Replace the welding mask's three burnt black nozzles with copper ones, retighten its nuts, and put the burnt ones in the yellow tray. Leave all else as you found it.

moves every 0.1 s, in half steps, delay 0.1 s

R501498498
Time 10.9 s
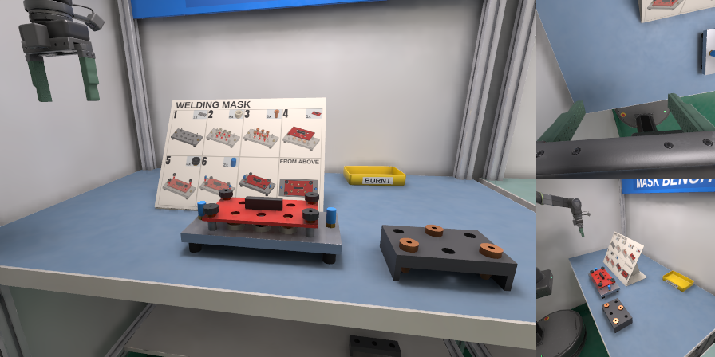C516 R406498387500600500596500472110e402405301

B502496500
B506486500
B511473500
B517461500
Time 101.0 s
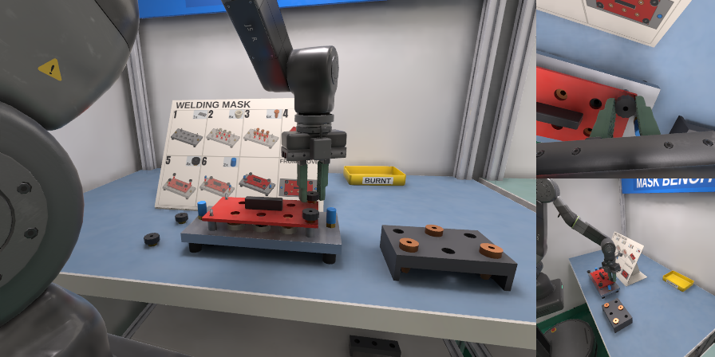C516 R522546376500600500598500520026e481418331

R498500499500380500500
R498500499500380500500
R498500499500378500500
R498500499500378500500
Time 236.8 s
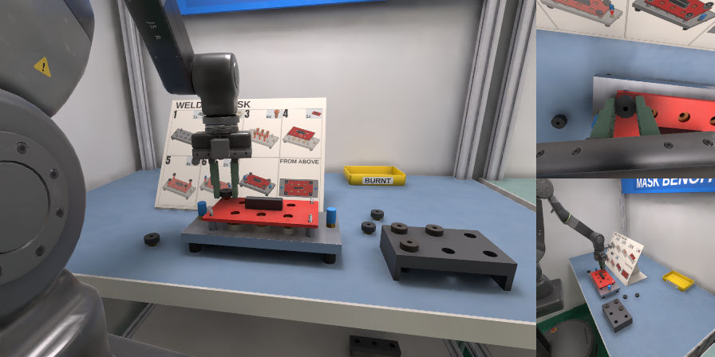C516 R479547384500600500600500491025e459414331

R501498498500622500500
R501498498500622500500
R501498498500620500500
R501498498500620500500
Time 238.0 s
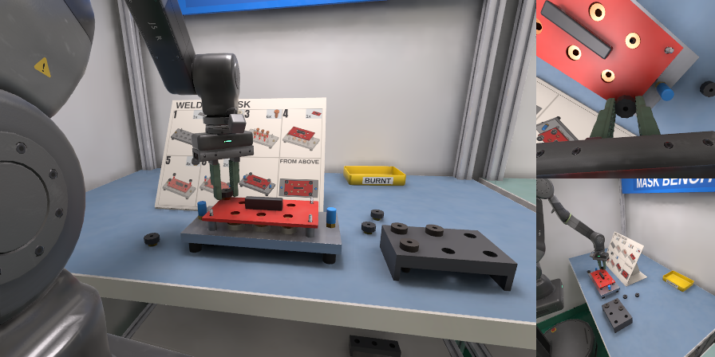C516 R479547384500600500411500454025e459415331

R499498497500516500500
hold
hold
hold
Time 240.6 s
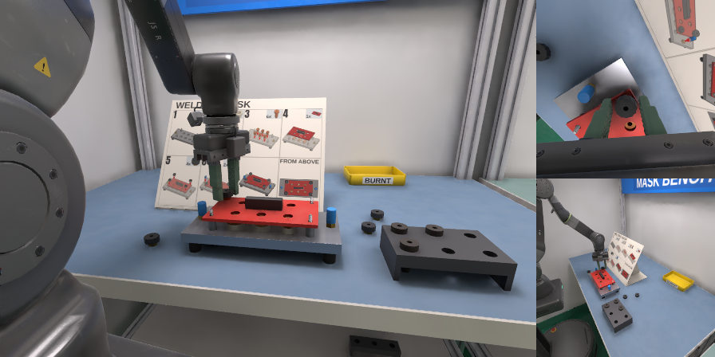C516 R479547384500600500559500581035e459415331

R499498497500378500500
R499498497500380500500
R498500499500380500500
R500500500500382500500
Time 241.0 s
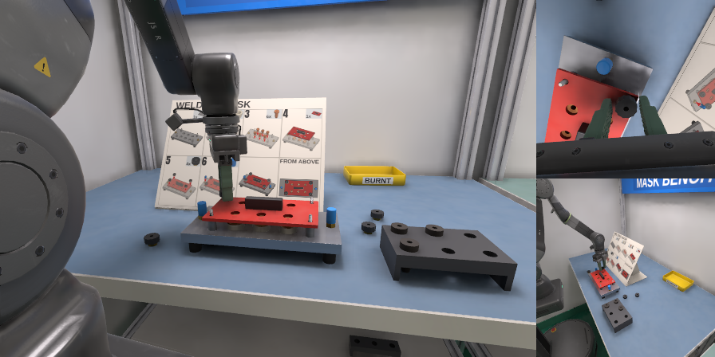C516 R479547384500600500463501593035e459415331

R501498498502398501500
R501498498502422501465
R499498497500456500500
R498500499500484500500
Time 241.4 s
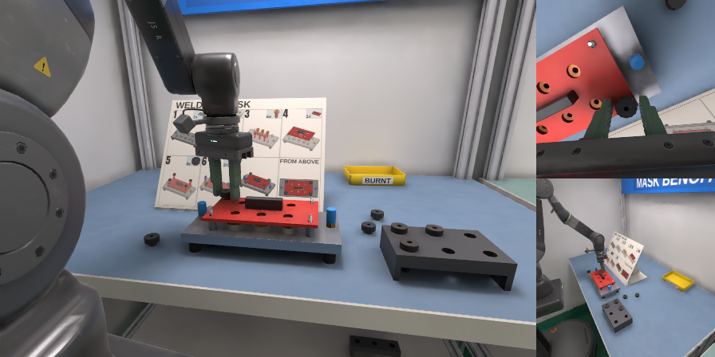C516 R479547384500600500413500550035e459414331

hold
hold
hold
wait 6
R499500497500528500500
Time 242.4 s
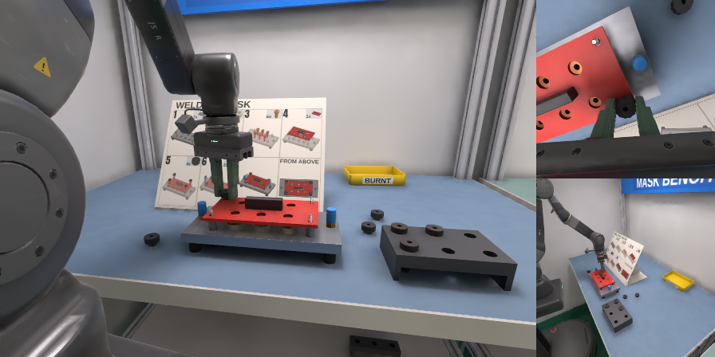C516 R479547384500600500412500548025e459415331

R499500497500558500500
R499500497500584500500
R499500497500602500500
R501500498500610500500
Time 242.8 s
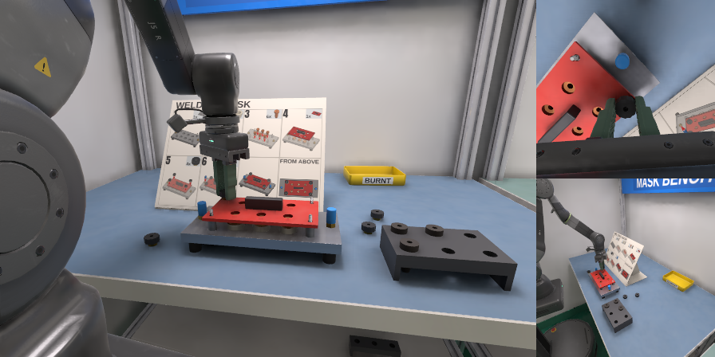C516 R479547384500600500443500582025e459415331

R501500498500612500500
R499500497500612500500
R499500497500614500500
R499500497500614500500
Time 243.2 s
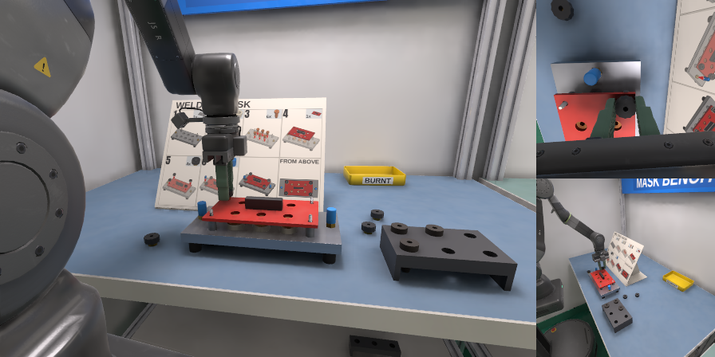C516 R479547384500600500512500599025e459415331

R499500497500612500500
R499500497500612500500
R499500497500612500500
R499500497500612500500
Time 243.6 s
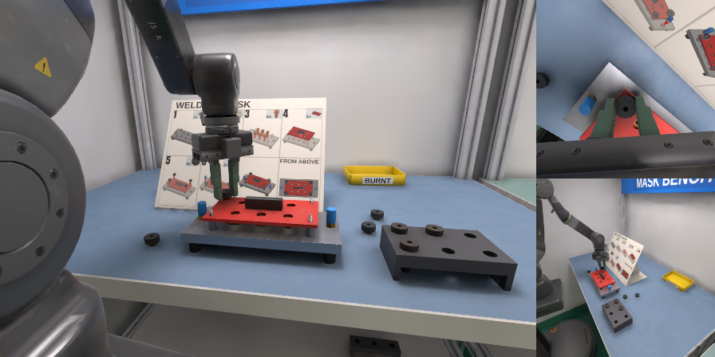C516 R479547384500600500587500550025e459415331

R499500497500612500500
R499500497500612500500
R499500497500612500500
R499500497500614500500
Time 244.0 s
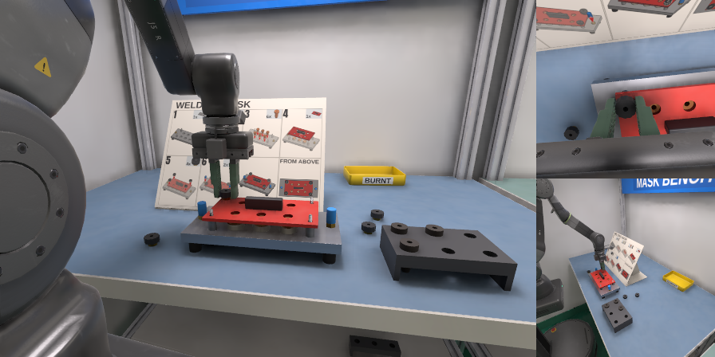C516 R479547384500600500595500470025e459415331

R499500497500614500500
R499500497500612500500
R499500497500612500500
R499500497500612500500
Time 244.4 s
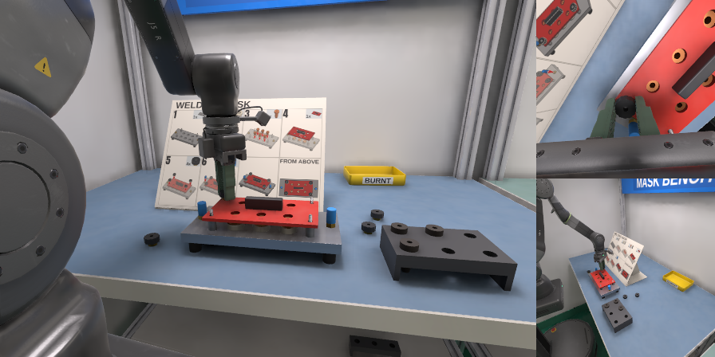C516 R479547384500600500542500409025e459415331

R499500497500610500500
R499500497500596500500
R499500497502574501500
R498500499502544501500
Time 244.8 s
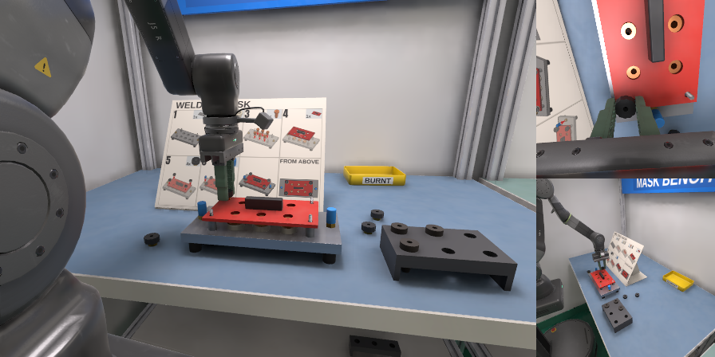C516 R479547384500600500477500403025e459415331

hold
hold
hold
R499500497500502500510
hold
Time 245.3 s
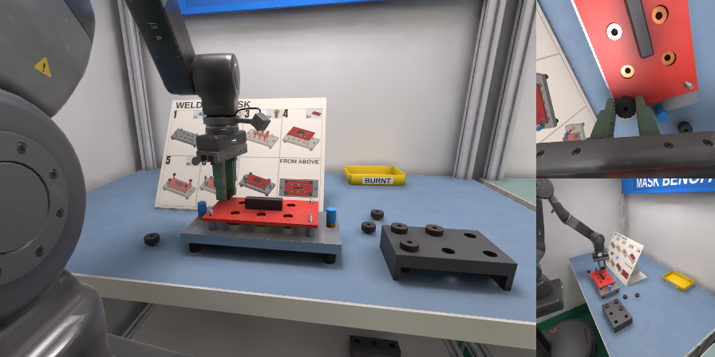C516 R479547384500600500460500409025e459415331

hold
hold
hold
hold
hold
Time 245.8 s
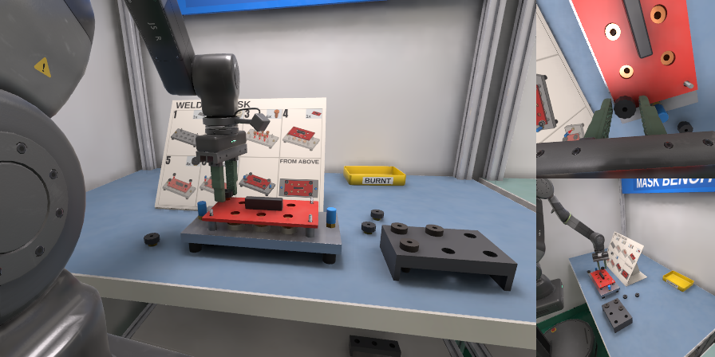C516 R479547383500600500459500409035e459415331

hold
R501484498500490500500
R508468498500478500500
R537456495500456500500
R570456491500436500500
R600470488500428500500
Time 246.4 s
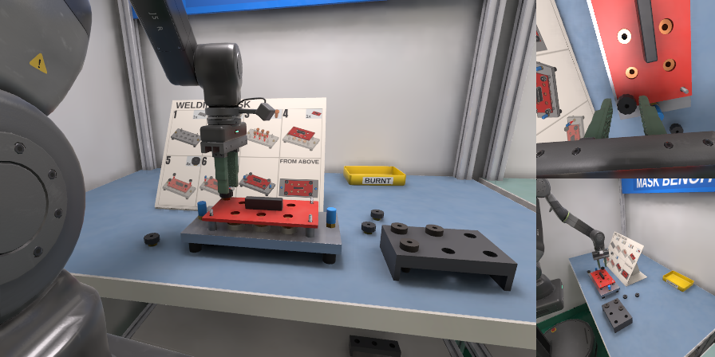C516 R481543384500600500470500405035e460413327

R617488488500428500500
R623498486500430500500
R624500485500430500500
R624500485501430498500
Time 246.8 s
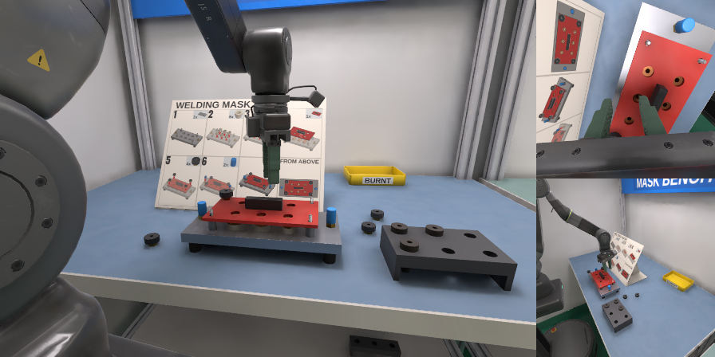C516 R506538381499600500527500404035e471413326

R625500487499430497500
R623500486499430497500
R620504487501432498500
R606520487501440498500
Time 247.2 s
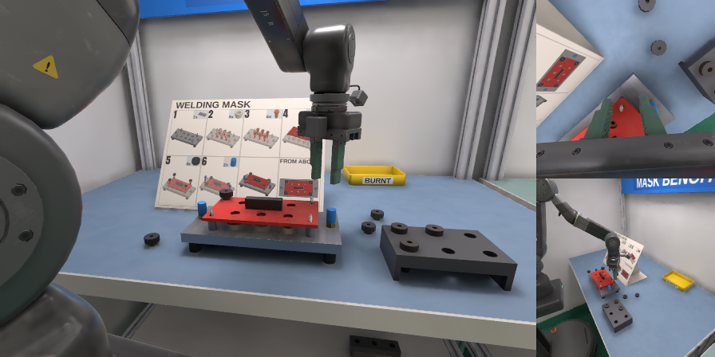C516 R532538379499600500571501430035e484418329

R583542489499452497500
R549560494498470499500
R521566497498486499500
R504554498501496498500
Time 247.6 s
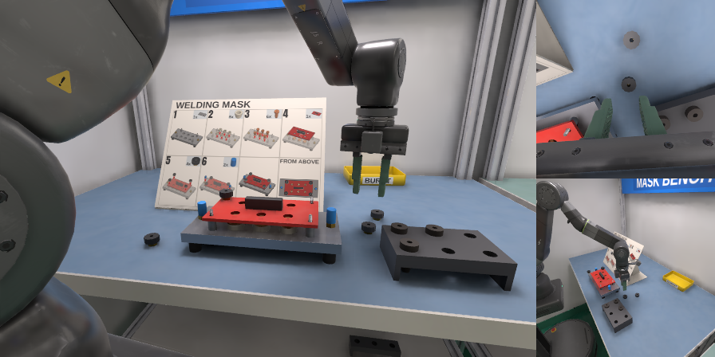C516 R550546377499600500591501459035e497425334

R498534499
R497514501501500498500
hold
hold
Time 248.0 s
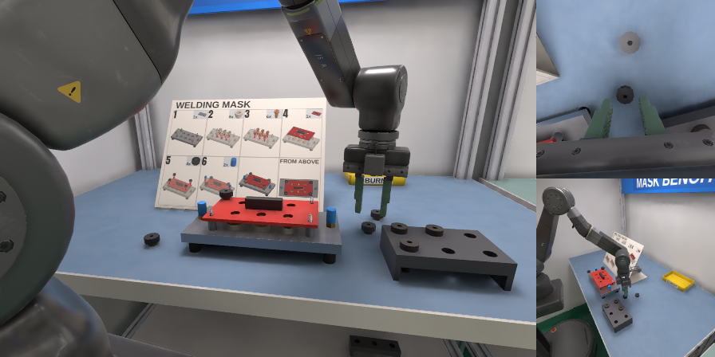C516 R551554377500600500592500461035e500429337

R497498498
R497500498
R499508497
R499520497
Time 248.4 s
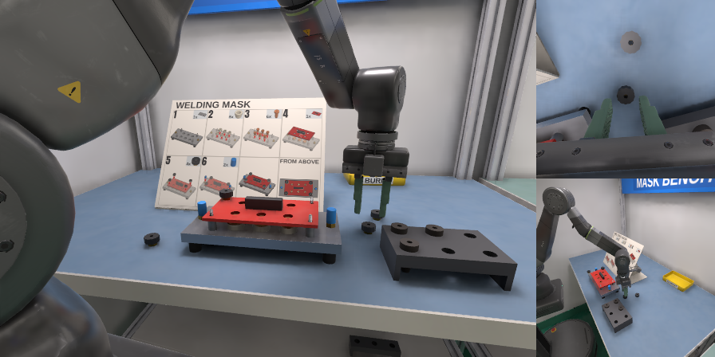C516 R551555377500600500592500461035e500429337

R498532499
R498538499
R498532499
R498520499
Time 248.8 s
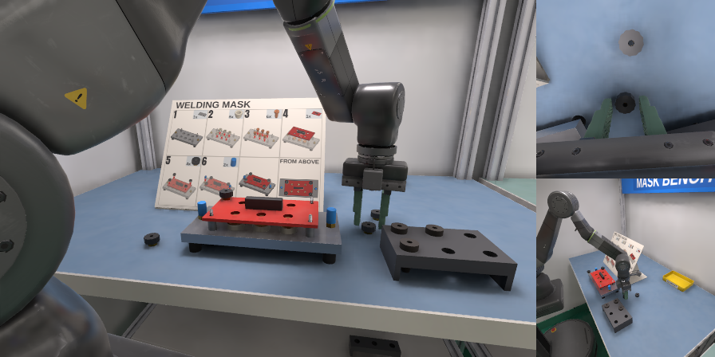C516 R551562376500600500592500461035e502433340

R497508498
hold
R498498499
R498498499500500500465
hold
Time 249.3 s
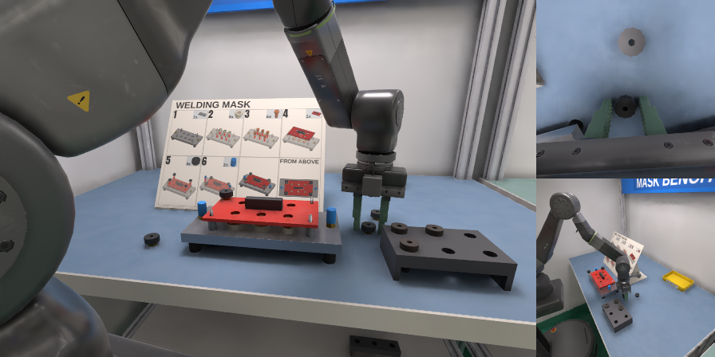C516 R551564376500600500592500461035e503434341

hold
hold
hold
hold
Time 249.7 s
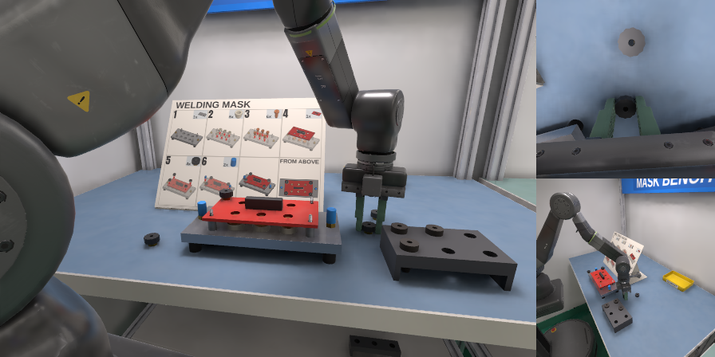C516 R551564376500600500592500461026e503434341

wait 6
R496482500500486500500
R496460500500468500500
R498428499500442500500
R497406498500418500500
R485400490500404500500
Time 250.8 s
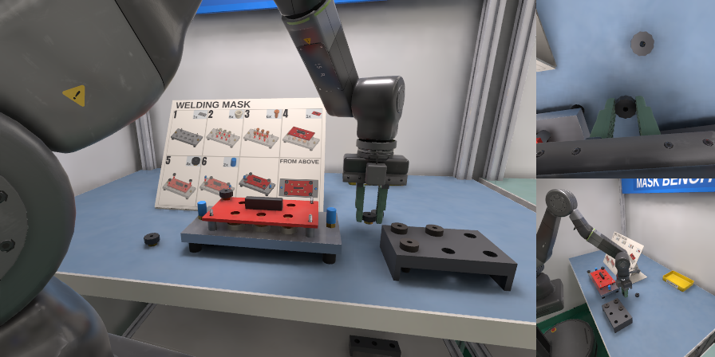C516 R551556377500600500599500483026e500430338

R468414479500396500500
R441442462500392500500
R418470447500392500500
R402488437500394500500
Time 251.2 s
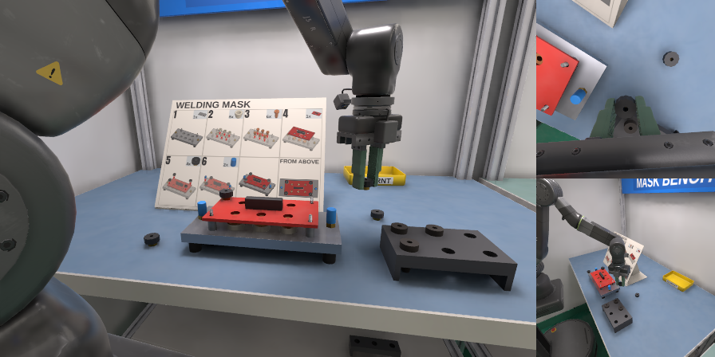C516 R544539372500600500584500555026e490419327

R399498435500396500500
R409506442500408500500
R426510452500426500500
R455516471499454502500
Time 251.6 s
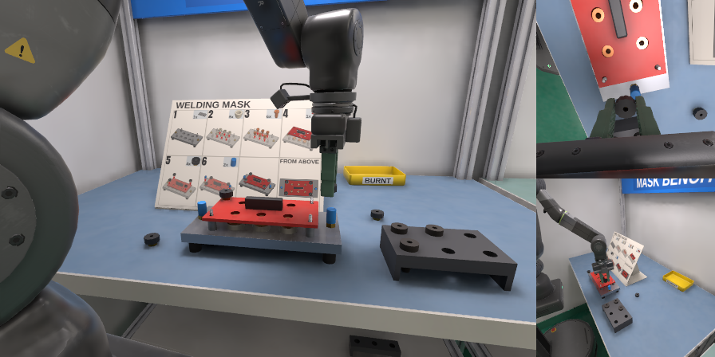C516 R527537361500600500531500595026e478411317

R479518484499478502500
R492514495499492502500
R497504498
hold
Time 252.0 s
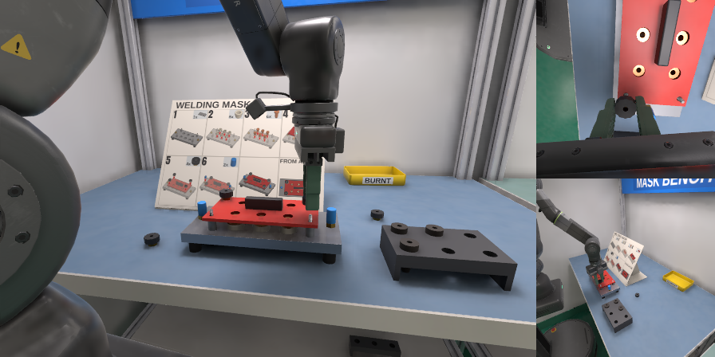C516 R518541355500600500502500600026e476410316

hold
R500506500
R502512501501500498500
R503516499
R499518497
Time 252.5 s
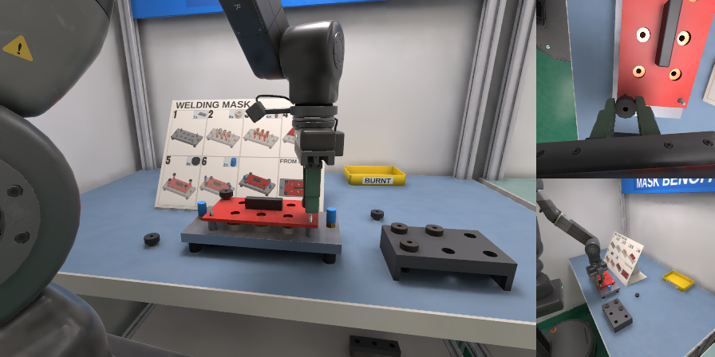C516 R518543355500600500502500600026e477411317

R498516499
R498512499
R498508499
hold
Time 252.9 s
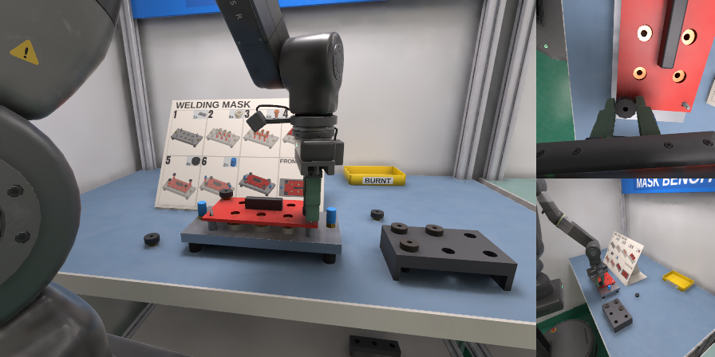C516 R518546355500600500502500600026e478412319

hold
R498500499500528500500
R498500499500560500500
R498500499500588500500
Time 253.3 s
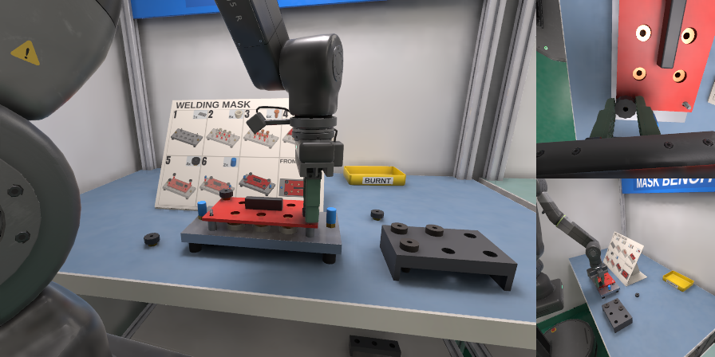C516 R518546355500600500509500600026e478412320

R498500499500606500500
R498500499500614500500
R498500499500616500500
R498500499500618500500
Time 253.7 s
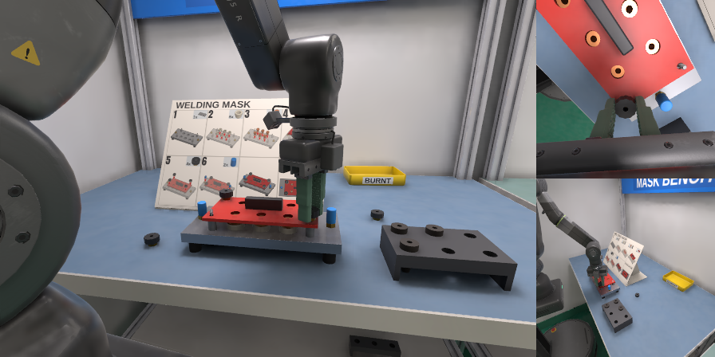C516 R518546355500600500573500568026e478412320

R498500499500618500500
R498500499500616500500
R498500499500616500500
R498500499500618500500
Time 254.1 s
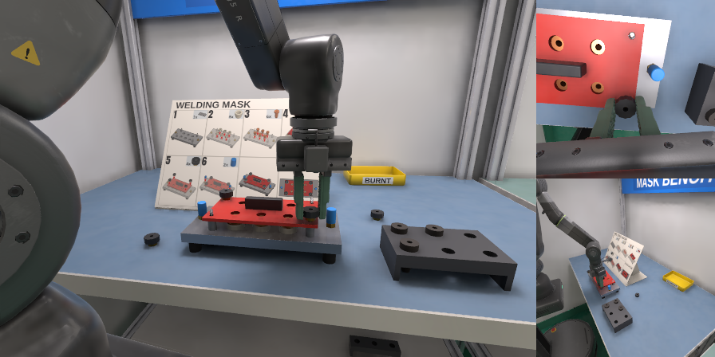C516 R518546355500600500600500499026e478412320

R498500499500618500500
R498500499500616500500
R498500499500616500500
R498500499500616500500
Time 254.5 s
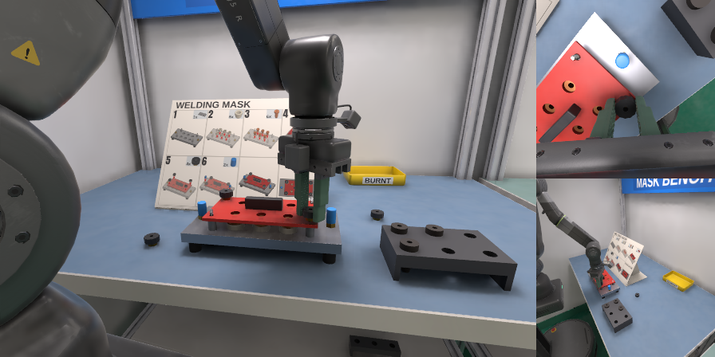C516 R518546355500600500565500424026e478412320

R498500499500616500500
R498500499500618500500
R498500499500618500500
R498500499500616500500
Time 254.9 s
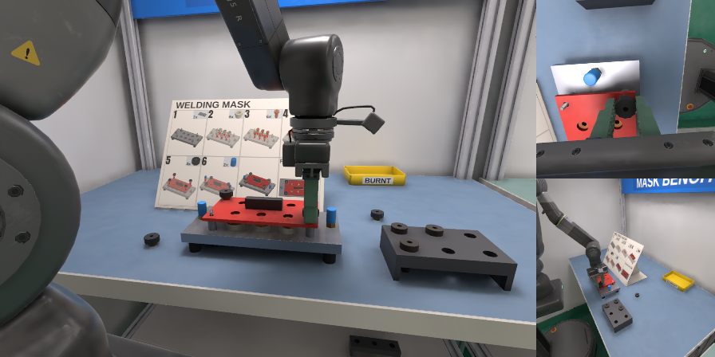C516 R518546355500600500474500403026e478412320

R498500499500616500500
R498500499500616500500
R498500499500614500500
R498500499500598500500
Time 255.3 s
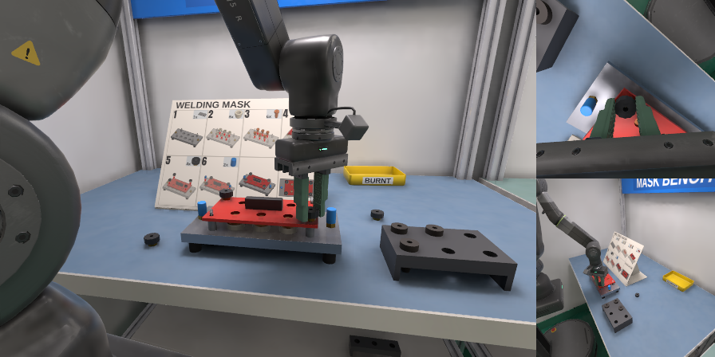C516 R518546355500600500410500456026e478412320

R498500499500576500510
R498500499500544500500
hold
hold
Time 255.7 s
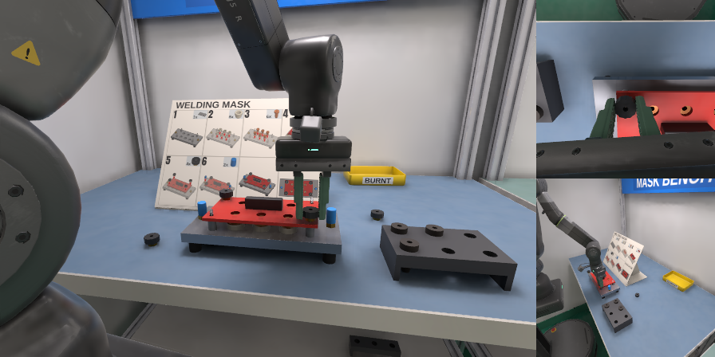C516 R518546355500600500400500509026e478412320

hold
hold
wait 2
R498498499500470500500
R498498499500438500500
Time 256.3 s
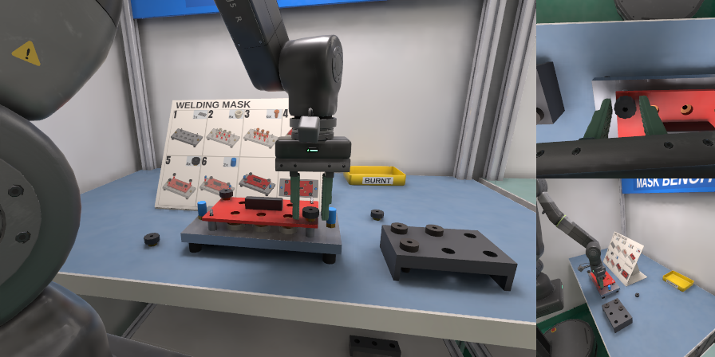C516 R518546355500600500401500512036e478412320

R498498499500408500500
R499498497500390500500
R499500497500382500500
R498500499500380500500
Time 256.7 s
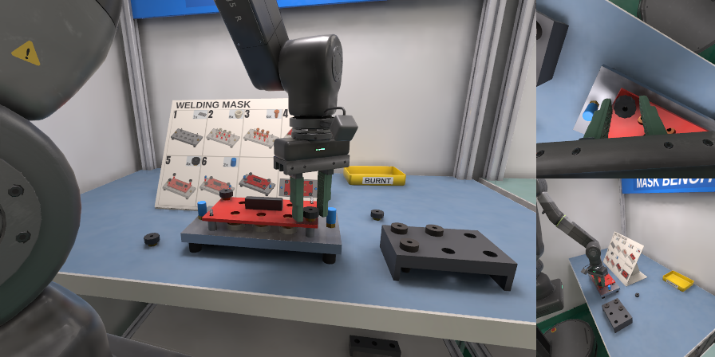C516 R518546355500600500412500452036e478412320

R498498499500378500500
R498498499500378500500
R498498499500380500500
R500500500500380500500
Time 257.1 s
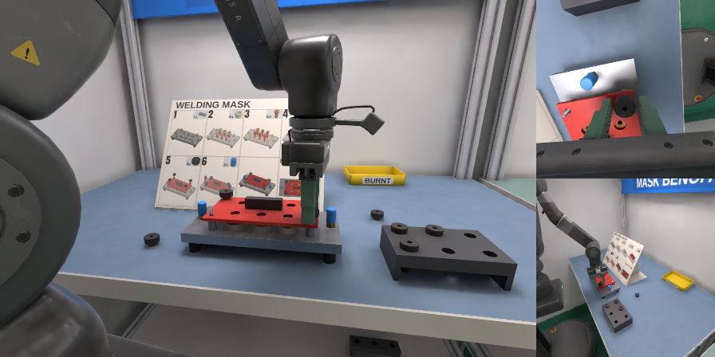C516 R518546355500600500482500402036e478412320

R500500500500378500500
R498498499500378500500
R498498499500380500500
R499498497500380500500
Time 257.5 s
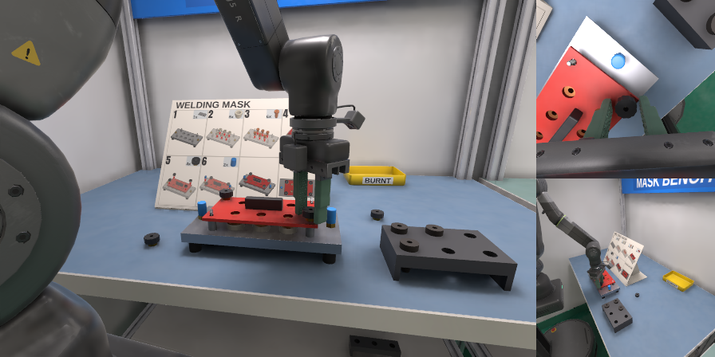C516 R518546355500600500565500424036e478412320

R499500497500378500500
R498500499500378500500
R498498499500380500500
R500498500500380500500
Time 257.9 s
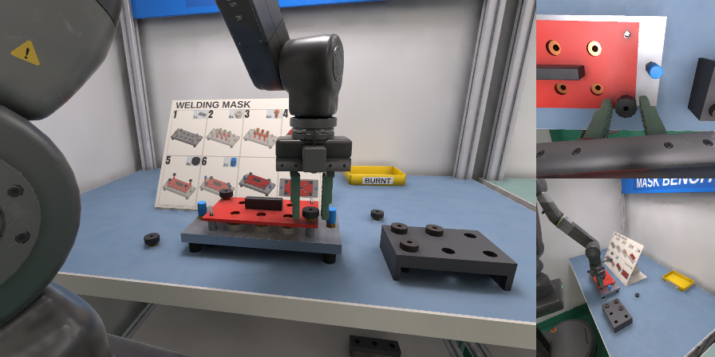C516 R518546355500600500600500504036e478412320

R500498500500378500500
R498500499500378500500
R498500499501378498500
R498498499501380498500
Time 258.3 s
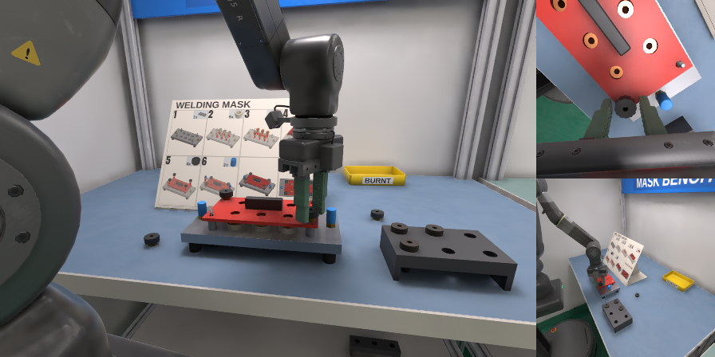C516 R518546355500600500560501580036e478412320

R498498499500380500500
R499498497500382500500
R499500497500398500500
R498498499500422500464
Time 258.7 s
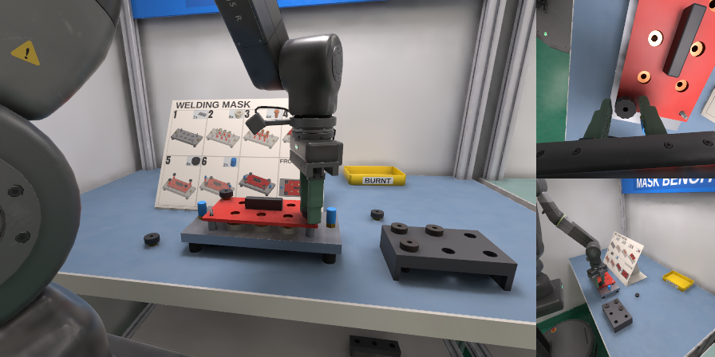C516 R518546355500600500487500599036e478412320

R500498500500456500500
R500498500
R498500499500498500500
hold
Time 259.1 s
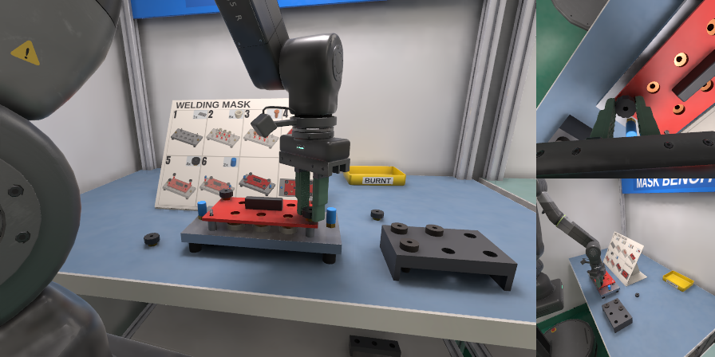C516 R518546355500600500442500582025e478412320

hold
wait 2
R498500499500530500500
R498500499500562500500
R498500499500592500500
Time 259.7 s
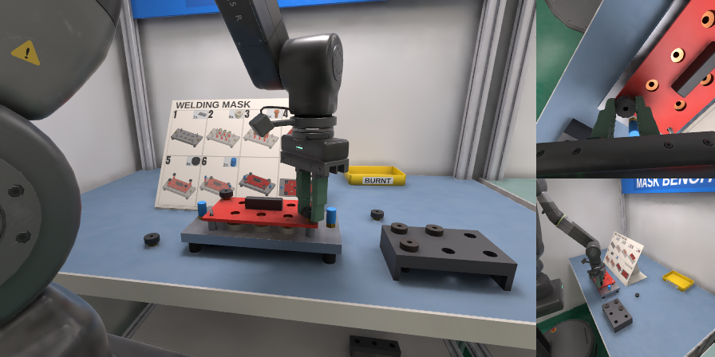C516 R518546355500600500455500589025e478412320

R498500499500610500500
R498500499500618500500
R498500499500620500500
R498500499500622500500
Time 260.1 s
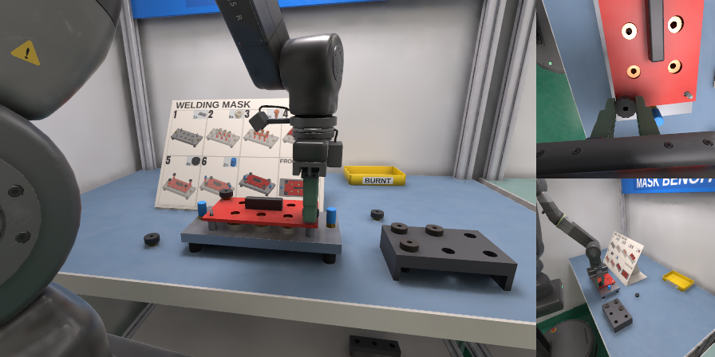C516 R518546355500600500533500594025e478412320

R498500499500622500500
R498500499500622500500
R498500499500622500500
R498500499500620500500
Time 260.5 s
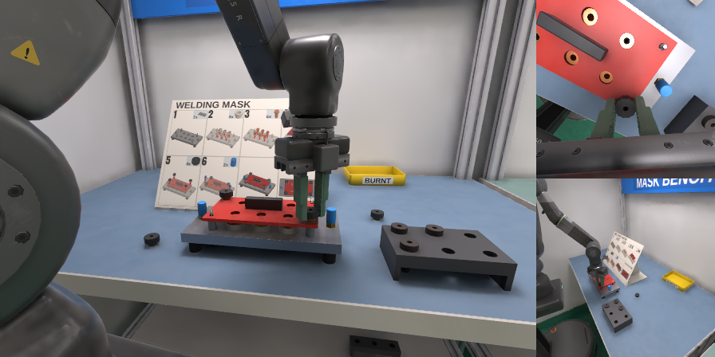C516 R518546355500600500594500533025e478412320

R498500499500620500500
R498500499500622500500
R498500499500622500500
R498500499500620500500
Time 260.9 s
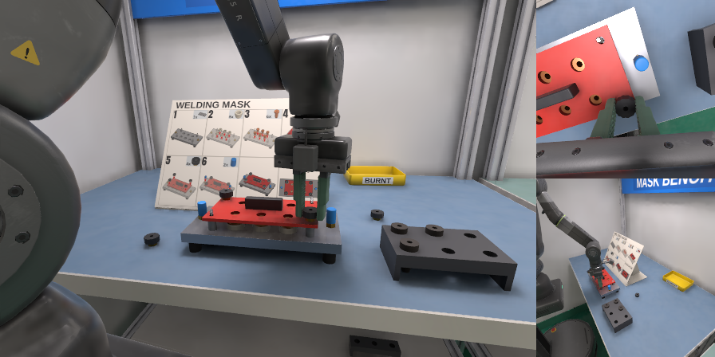C516 R518546355500600500585500447025e478412320

R498500499500620500500
R498500499500622500500
R498500499500622500500
R498500499500622500500
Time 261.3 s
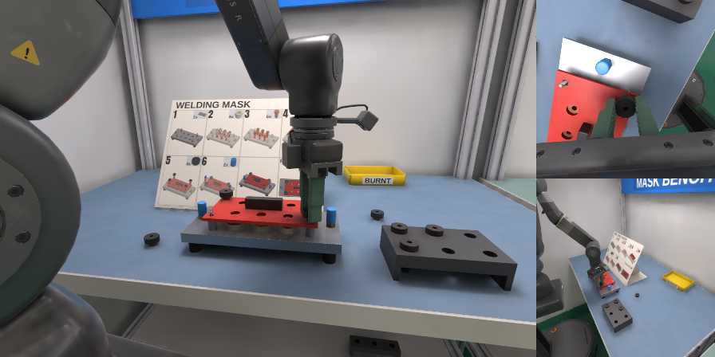C516 R518546355500600500524500403025e478412320

R498500499500622500500
R498500499500620500500
R498500499500620500500
R498500499500622500500
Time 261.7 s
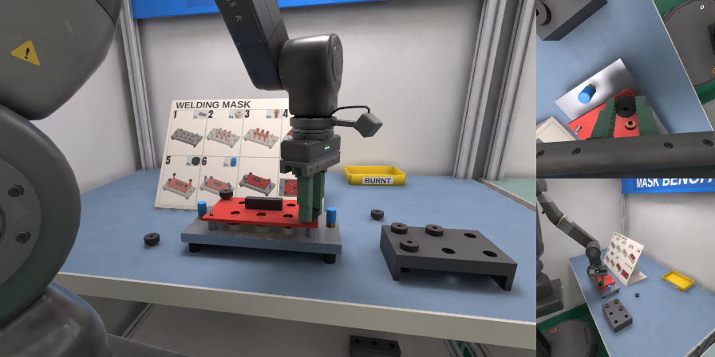C516 R518546355500600500439500421025e478412320

R498500499500618500500
R498500499500602500500
R498500499500578500510
R498500499500544500500
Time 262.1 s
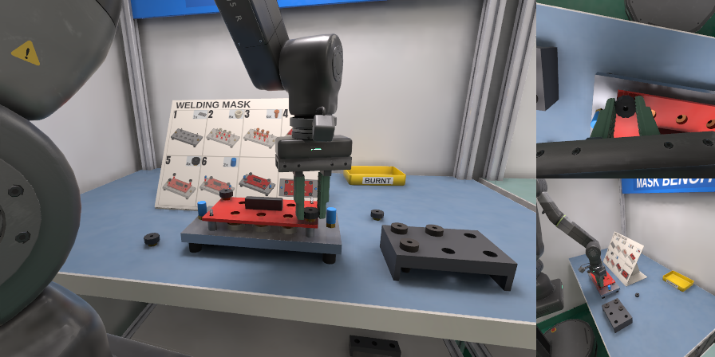C516 R518546355500600500400500492025e478412320

R498500499500516500500
hold
hold
hold
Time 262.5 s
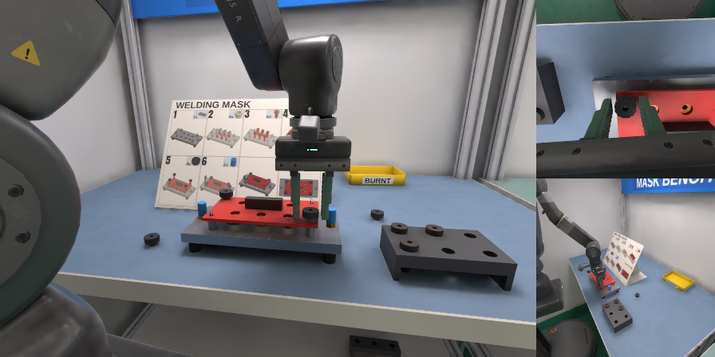C516 R518546355500600500401500512035e478412320

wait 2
R498498499500470500500
R498498499500438500500
R498500499500408500500
R498500499500390500500
